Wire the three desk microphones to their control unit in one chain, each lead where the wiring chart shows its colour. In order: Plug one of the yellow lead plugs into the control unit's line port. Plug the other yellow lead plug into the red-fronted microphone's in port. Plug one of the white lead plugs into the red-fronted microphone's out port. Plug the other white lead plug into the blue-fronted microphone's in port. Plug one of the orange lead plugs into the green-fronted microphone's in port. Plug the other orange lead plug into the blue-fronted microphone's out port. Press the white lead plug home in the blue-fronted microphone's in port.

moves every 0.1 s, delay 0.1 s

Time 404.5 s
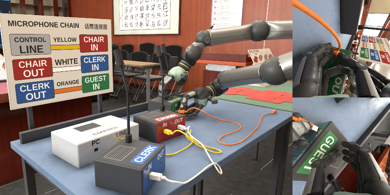C513 R519562546445582483421442480003t500490644i523510647m500510647r477510647e631489573 L537572532417534456470406485003t500499641i523469649m500478649r477519612e609525476

hold
hold
hold
Rt500485506
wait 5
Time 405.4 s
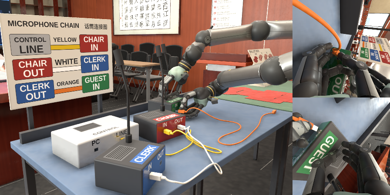C513 R519562546445582483421442480003t500490645i523510647m500510647r477510647e631489573 L537572532417534456470406485003t500499641i523469649m500478649r477519612e609525476

Rt500485504
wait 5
Rt500486504
hold
hold
hold
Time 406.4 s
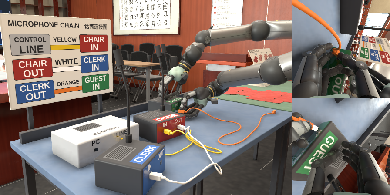C513 R519562546445582483421442480003t500490644i523510647m500510647r477510647e631489573 L537572532417534456470406485003t500499641i523469649m500478649r477519612e609525476

hold
hold
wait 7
Rt500486505
hold
